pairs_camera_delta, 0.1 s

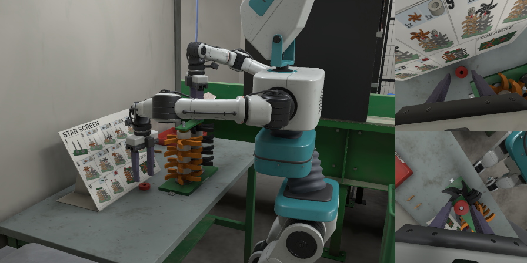R -5 -68 1580, 0 96 28, 36 26 -90, 58. L -207 168 1486, -1 96 28, 59 -22 78, 65. Base. Camera 630, 1 -96 -27

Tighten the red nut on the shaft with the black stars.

R: position x=+0 y=+0 z=+0 rotation rx=+0.0 ry=+0.1 rz=+0.0 grip=-40 | L: position x=+0 y=+0 z=+0 | base forward=+0 left=+0 turn_left=+0.0
